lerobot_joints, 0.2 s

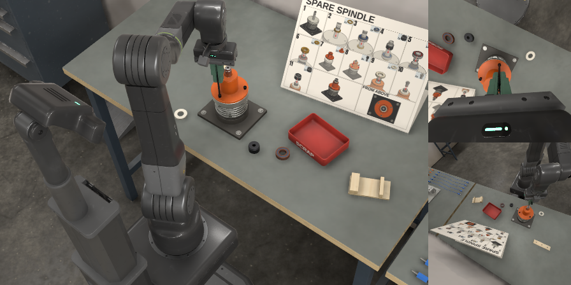R joints -29 13 94 0 73 3, 423 130 196, 0 0 -100, -45 89 0, 4. Torso joints 421. Base. Camera -405 -671 1349, 43 45 -78, 64 -77 -9
{"j1.pos": -29.4, "j2.pos": 13.2, "j3.pos": 93.6, "j4.pos": 0.1, "j5.pos": 73.1, "j6.pos": 2.8, "grip.pos": 4, "t1.pos": 421.0, "forward.pos": 0.0, "left.pos": 0.0, "turn_left.pos": 0.0}

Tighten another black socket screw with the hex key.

{"j1.pos": -29.0, "j2.pos": 13.2, "j3.pos": 93.9, "j4.pos": 0.1, "j5.pos": 72.9, "j6.pos": 31.0, "grip.pos": 0, "t1.pos": 420.9, "forward.pos": -0.1, "left.pos": 0.0, "turn_left.pos": 0.0}
